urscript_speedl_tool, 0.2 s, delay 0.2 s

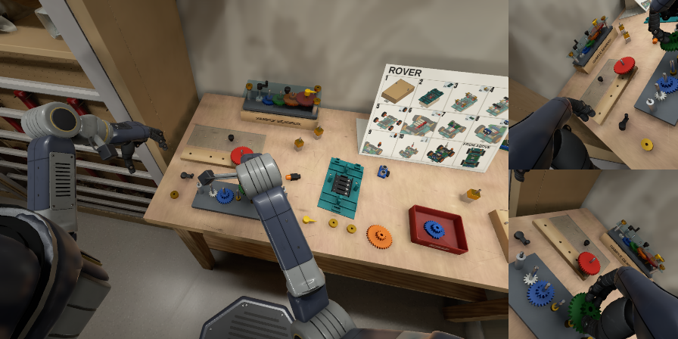R -12 564 346, 1 100 0, -6 0 100, 18, tips 16 32 123, 24 64 125, 6 64 125, -10 43 56, -22 42 51. L -292 522 405, 0 100 0, -60 0 -80, 90, tips 15 6 124, 24 -99 125, 7 -99 125, -10 -40 66, -21 -39 59. Base. Head 12 55. Camera 685, 0 82 57, 100 0 0

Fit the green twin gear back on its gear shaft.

speedl(in_tool([0.060, 0.008, 0.027, 0.00, 0.00, 0.00]), a=5) # right
rq_move(246) # right
set_thumb([0.000, 0.000, 0.000]) # right
set_index([0.000, 0.000, 0.000]) # right
set_middle([0.000, 0.000, 0.000]) # right
set_ring([0.000, 0.000, 0.000]) # right
set_little([0.000, 0.000, 0.000]) # right
speedl(in_tool([0.000, 0.000, 0.000, 0.00, 0.00, 0.00]), a=5) # left
rq_move(16) # left
set_thumb([0.000, 0.000, 0.000]) # left
set_index([0.000, 0.000, 0.000]) # left
set_middle([0.000, 0.000, 0.000]) # left
set_ring([0.000, 0.000, 0.000]) # left
set_little([0.000, 0.000, 0.000]) # left
set_base([0.000, 0.000, 0.00])
set_head([0.00, 0.00])
